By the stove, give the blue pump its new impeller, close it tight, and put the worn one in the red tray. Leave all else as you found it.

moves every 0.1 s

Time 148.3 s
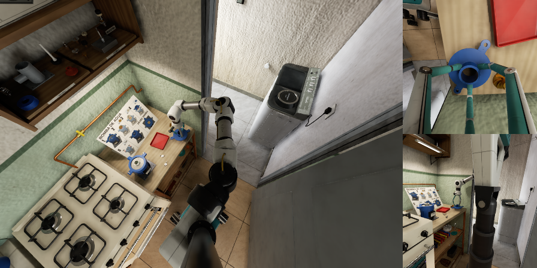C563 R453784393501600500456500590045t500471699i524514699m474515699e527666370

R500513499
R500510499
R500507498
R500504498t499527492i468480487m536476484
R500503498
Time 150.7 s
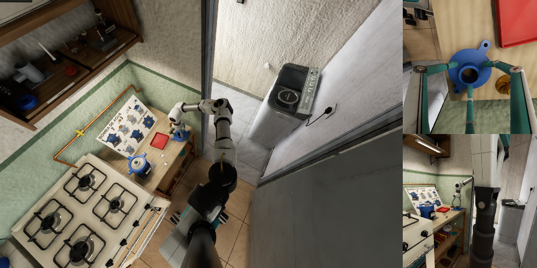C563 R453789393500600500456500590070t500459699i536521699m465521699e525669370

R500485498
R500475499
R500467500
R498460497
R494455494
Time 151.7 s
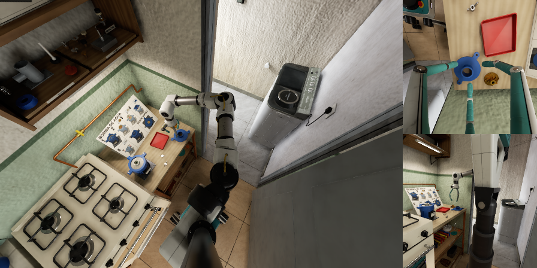C563 R444760384500600501453499588070t500459699i536521699m465521699e528658371

R473474470499497499500
R471478468499497499500
R469479466500497500500
R467480464500496500500
R466481463500496500500e470492500
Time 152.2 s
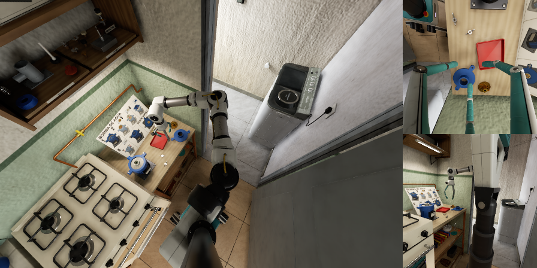C563 R431752371500600500449500586070t500459699i536521699m465521699e518655371

R465483463500496500500
R463484463500497500500
R462485463500497500500
R462487463500497500500
R463490461500496500500
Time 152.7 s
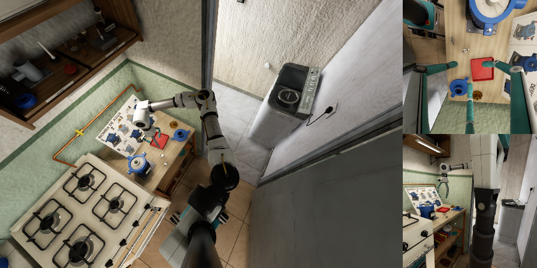C563 R416745357501600500445500583070t500459699i536521699m465521699e503651370

R464492460500496500500
R464494459500496501500
R464494459500497501500
R463495460500497501500
R462496461500497500500
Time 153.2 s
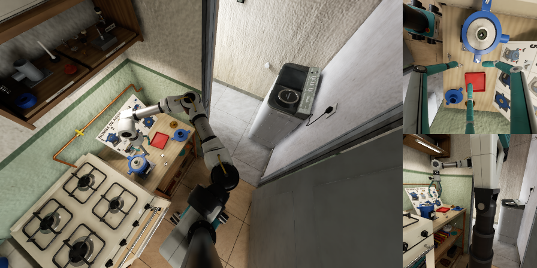C563 R401742341500600500441500581070t500459699i536521699m465521699e486651366

R463497462500496500500e459500482
R465498463500496500500
R470500466
R476503469500498501500
R483506477
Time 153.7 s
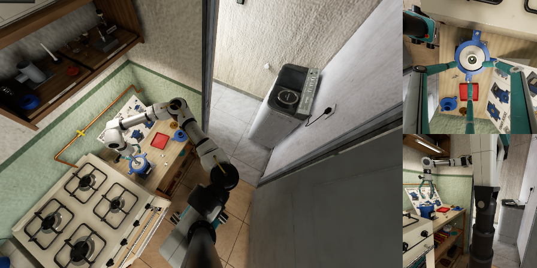C563 R388745328501600500437500578070t500459699i536521699m465521699e470654359

R488509484
R494508491
hold
hold
R500499498
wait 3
R500500498t500502500i498499500m501499500
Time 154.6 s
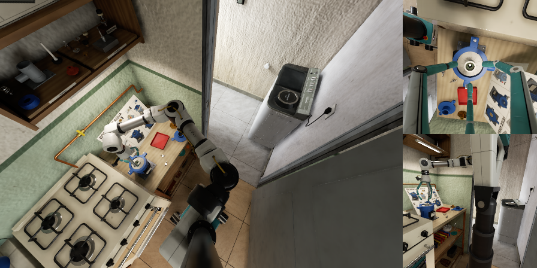C563 R386748325500600500437500578070t500459699i536521699m465521699e466656357

R500503498t500505499i494496499m506496499
R500507498t500502500i499499500m502499500
R500510499t500504501i497498501m504498501
R500513499t500506500i493496500m507496500
R500515499t500501500i499499500m501499500
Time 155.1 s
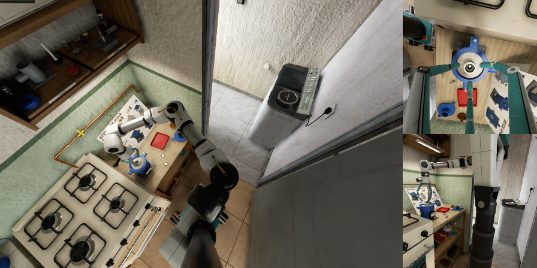C563 R385752325500600500437500578053t500466699i528516699m472516699e466658356

R500517499t500502500i498499500m502498500
R500517499m499501500
R500515499i499500500
R500514498
R500511498
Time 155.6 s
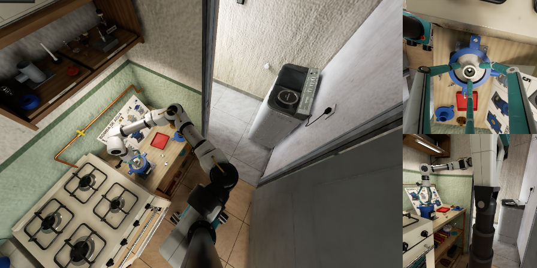C563 R385759325500600500437500578053t500467699i528517699m472517699e465662356

R500508499
hold
R500501499
hold
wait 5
Rt500505500i496498500m504497500
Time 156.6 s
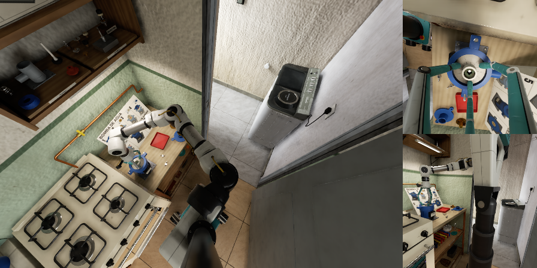C563 R385760325500600500437500578053t500467699i528517699m472517699e465663355

R500500499
Rt500505500i496498500m504497500
Rt500505500i496498500m504498500
R501499498t500505500i497498500m504498500
Rt500505500i497498500m504498500
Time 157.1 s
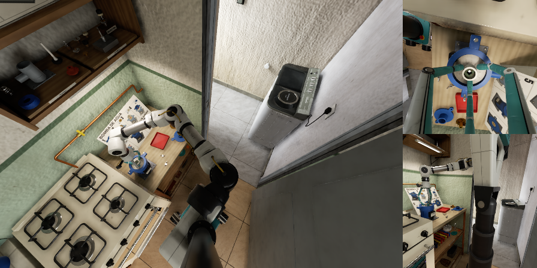C563 R385761325500600500437500578037t500476699i522513699m478513699e465663355

Rt500499500i497498500m504498500
Ri497498500m499500500
Ri497498500m499500500
Rt500501500i499500500m501499500
Rt500509498i492495497m511493497
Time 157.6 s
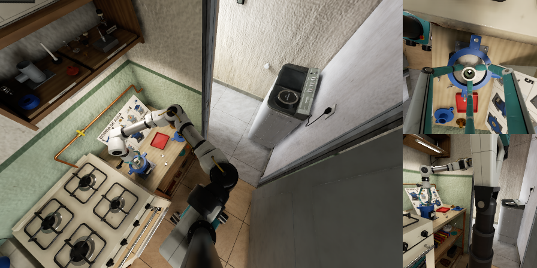C563 R385761325500600500437500578035t500475699i519511699m479512700e465663355

Rt500515496i485491495m518489494
Ri484491495m518490494
Ri484491495m517489494
hold
hold
R500497499
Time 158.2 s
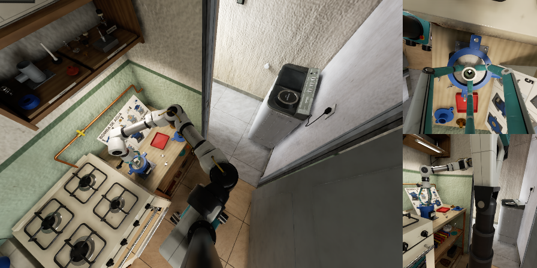C563 R385761325500600500437500578031t500477699i518510699m481512699e465663355

R500495498
R500494498
R500493498
R500494499
R500493499
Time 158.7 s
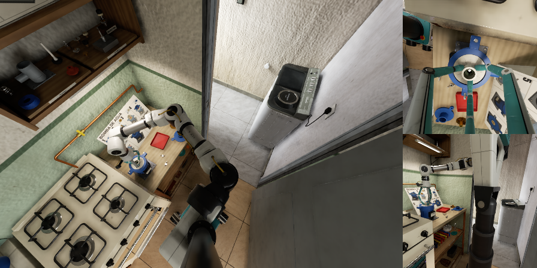C563 R385759325500600500437500578031t500477699i518510699m481512699e465662356

R501491499
R501487499
R501484499
R501484498
R500488498i484493494m517488493
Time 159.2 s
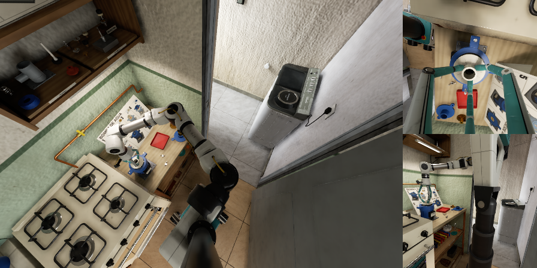C563 R385754325500600500437500578031t500477699i518510699m481512699e466660356

hold
hold
hold
hold
R501492499t500514496i484491495m519488493
R501485499m520488493
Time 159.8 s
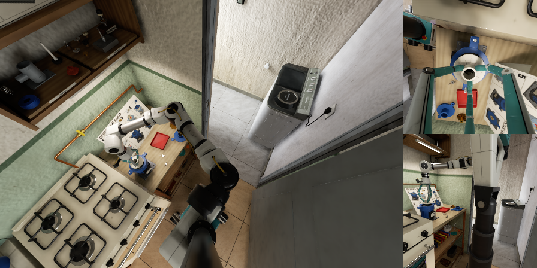C563 R385752325500600500437500578031t500477699i517510698m480511699e466659356

R503480501t500515496i483491494
R506481504i482490493m520487492
R516486512t500515495m521486492
R526490520i481490493e526491516
R537494528
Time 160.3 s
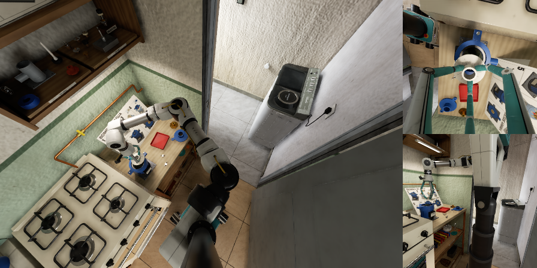C563 R391745330500600500437500578031t500478698i517511698m480512699e471654360

R543496531
R544498532
R543501530500500499500
R542502529
R542503527t500516496i481489493m522485492
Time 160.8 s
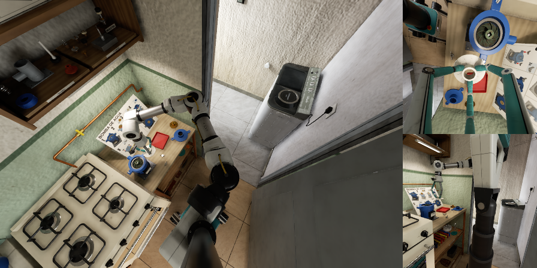C563 R409745343500600500437500578031t500478698i517511698m480512699e490652367

R543506526
R542509525t500516495i480489492m523485491
R539511524t500517495e541502507
R536511522i479489492
R532515522
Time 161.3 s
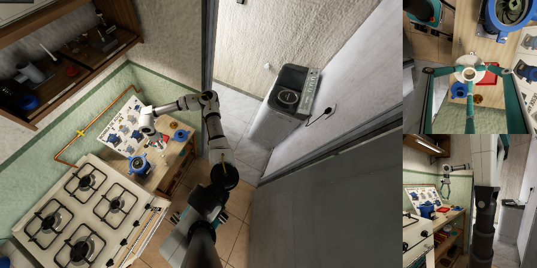C563 R425751353500600500437500578031t500478698i517510698m480512699e507655371

R530522522
R529530521
R526536520
R521540515
R514542509
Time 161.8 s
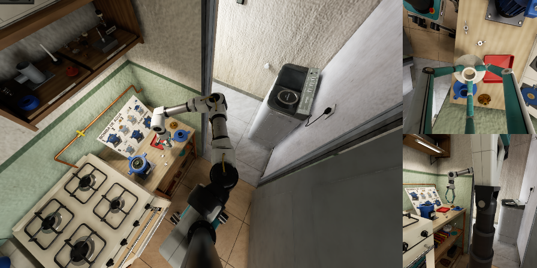C563 R435765362500600500437501578031t500478698i517510698m480512699e517660371

R508543505
R504544502
R501542500
R501539499e491516498
R500531498
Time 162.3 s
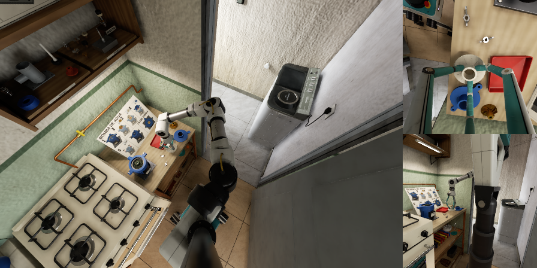C563 R437783363501600500437501578031t500478698i517510698m480512699e515667370

R500523497
R501516498
R501511498
R501508498m524484490
R500507498
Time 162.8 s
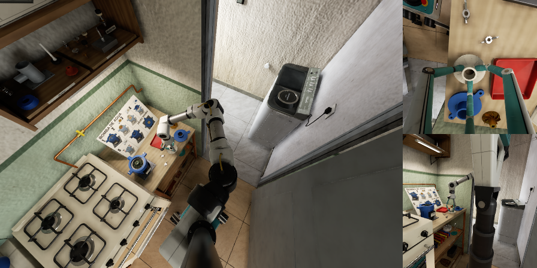C563 R437789362500600500437500578031t500478698i517510698m480512699e513670370

R500507498
R500506498
R500504498
hold
hold
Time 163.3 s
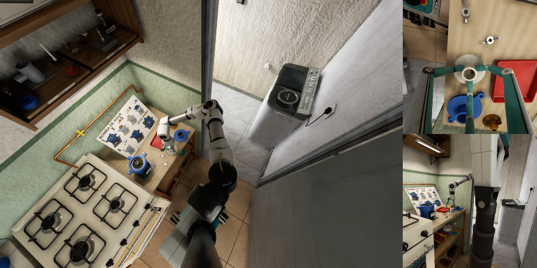C563 R437791362500600500437500578031t500478698i517510698m480512699e512672370

hold
R500500499
R500501499
R501502499
R501502499
hold
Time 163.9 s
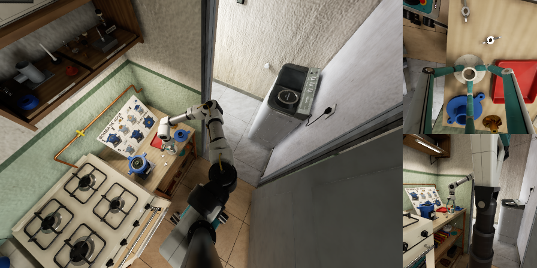C563 R437792362500600500437500578031t500478698i517510698m481512699e512672370

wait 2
R501499499t500513496i484491494m519488493
Rt500504499i495497498m506496498
Rt500499500i501500500m499500500
Rt500499500i501501500m499501500
Rt500498500i501501500m499501500
Rt500498500i501501500m498501500
Rt500494500i506504500m495502500
Rt500494500i507504500m494503500
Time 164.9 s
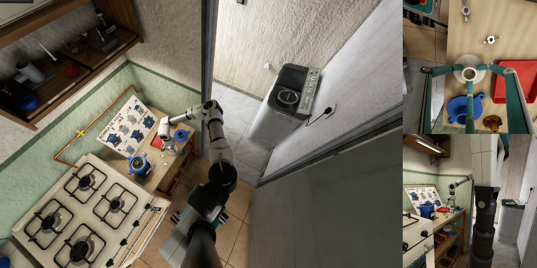C563 R437792362500600500437500578043t500471699i523514699m476514699e512672369

Rt500495501i507503501
hold
hold
Ri501501500
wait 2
R500493498
R500487498
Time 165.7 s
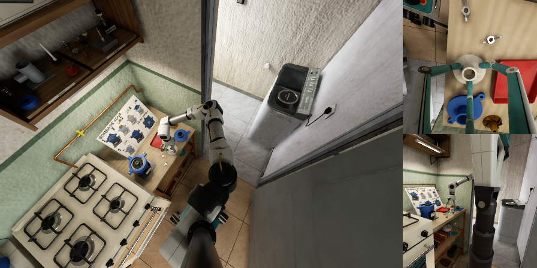C563 R437792362500600500437500578052t500468700i528516699m472516699e512672370

R500477498
R500469498
R498461498
R497455497
R494451495
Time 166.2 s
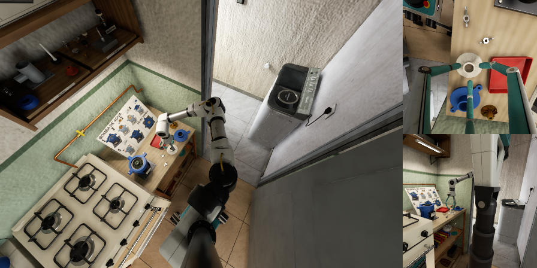C563 R436780362500600500437500578052t500468700i528516699m472516699e515666371

R491449491e504478503
R488452488
R485456486
R482463484
R479468482
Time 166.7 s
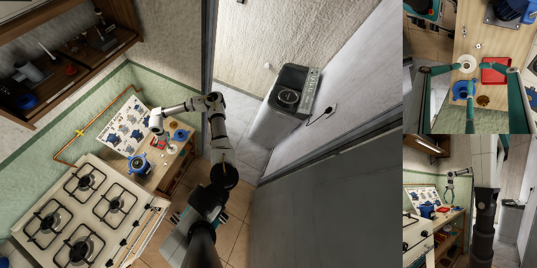C563 R431760358500600500437500578052t500468700i528516699m472516699e514657371

R473472479
R468474477i499500500
R464477474
R461480471t500501500
R460484470t500505499i494496499m506496499e460494492
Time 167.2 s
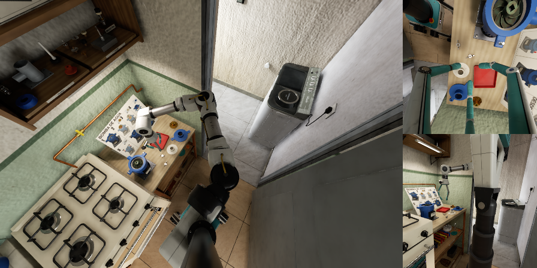C563 R418750349501600500437500578051t500468700i528516699m472516699e501654370

R460487470t500501500i500499500m500499500
R460491470i500500501m500500501
R460495470t500499501i501501501m498501501
R459498469
R458498468t500501499i498499499m502499499
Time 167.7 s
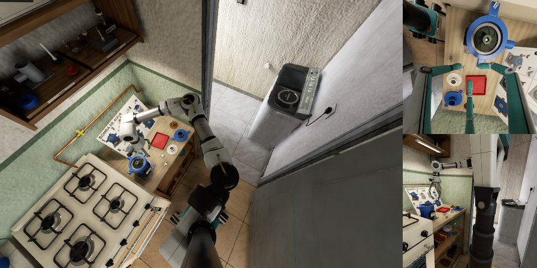C563 R402747338501600500437501578048t500470700i526515700m473515700e483654365

R459498467t500501500i500499500m501500500
R463499468t500501500i500499500m501499500
R470502473
R478506479t500501500i499500500
R486511487m501500500
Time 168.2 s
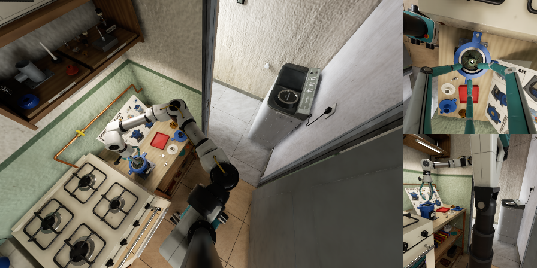C563 R387748327501600500437501578045t500471700i526514700m475514700e468656358

R492513492
R496511496
hold
hold
hold
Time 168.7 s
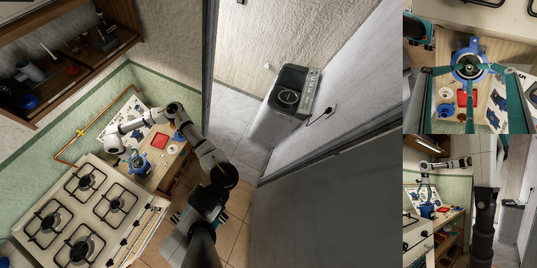C563 R385752325501600500437500578045t500471700i525514700m475514700e466658356

hold
R500501499t500504499i496498499m504498499
R500504499t500508498i490494498m509494498
R501507499t500501500i499500500m500499500
R501509499t500497501
R501511498i505503501m495503501
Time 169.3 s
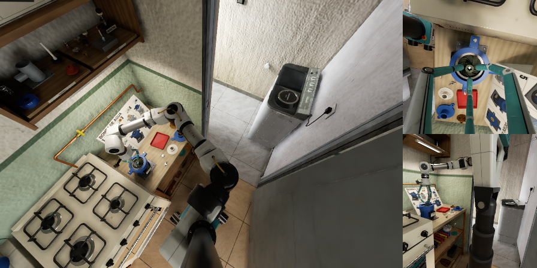C563 R385754325501600500437500578038t500474699i521513699m478512699e466660356

R500512498t500499500m499501500
R500512498
R500512498
R501510499e499503499
R500508499
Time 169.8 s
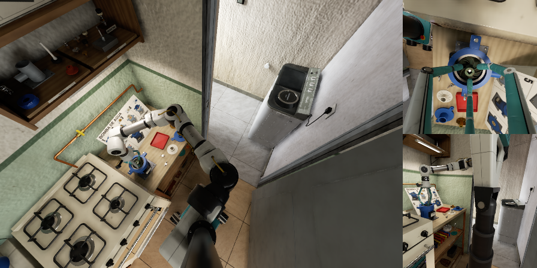C563 R385760325501600500437500578041t500473699i523514699m477513699e465662355

R500504499
hold
hold
hold
Rt500502500i498499500m502499500
Rt500505500i496497500m504498500
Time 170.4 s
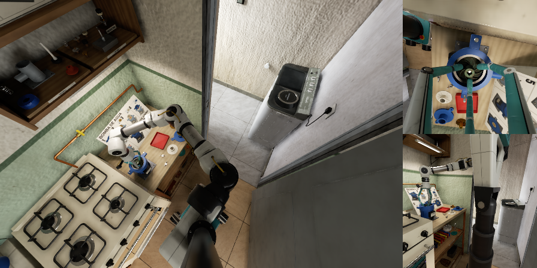C563 R385761325500600500437500578040t500474699i523514699m477513699e465662355

hold
Rt500504500i496497500m504498500
Rt500504500i496498500m504498500
Rt500504500i496498500
Rt500504500i496498500m503498500
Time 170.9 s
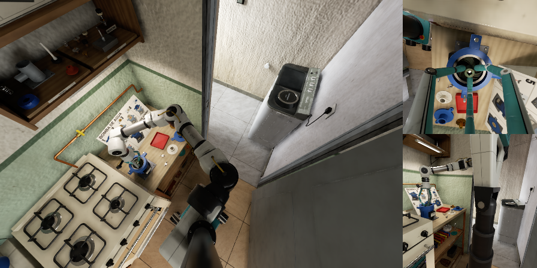C563 R385761325500600500437500578025t500481699i516509699m483510699e465662355

Rt500504500i496498500m503498500
Rt500499500i496498500m503498500
Rt500503499i497498499
Rt500509497i489494496m510494496
Rt500516495i482490492m517490493
Rt500517494i480488491m520489491
Rm519489492
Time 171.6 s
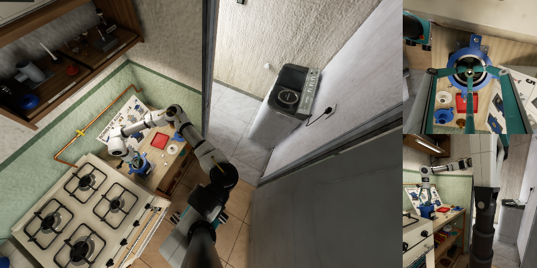C563 R385761325500600500437500578019t500484699i513508699m486508699e465662355

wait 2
R500497498
R500495498
R500493498
R500492498
R501491498
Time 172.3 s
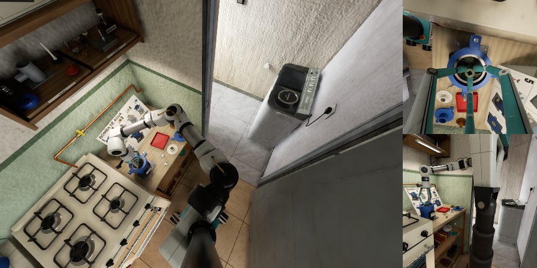C563 R385760325500600500437500578019t500484699i513508699m486508699e465662355

R501492499
R501493499
hold
hold
hold
R500494499
